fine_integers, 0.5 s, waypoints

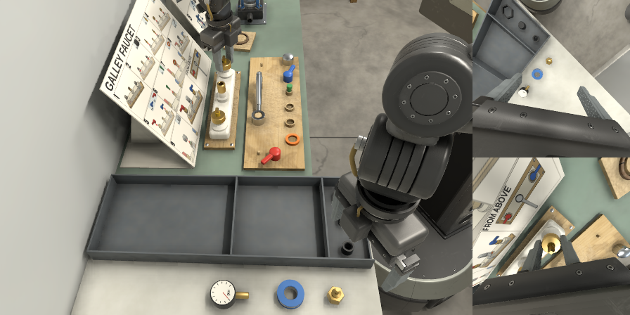R 536 -423 82, 0 0 -100, -91 -42 0, 35. L 602 250 239, 0 0 -100, 0 100 0, 110. Camera 838 406 761, -22 -58 -78, -90 42 -7
53618,-42336,8151,26478,-16863,46,3540,60214,24993,23901,0,31416,1,11000

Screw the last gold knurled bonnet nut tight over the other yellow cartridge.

53635,-42234,8056,17598,-26025,0,3253,60249,24979,23877,-5,31418,-4,11000
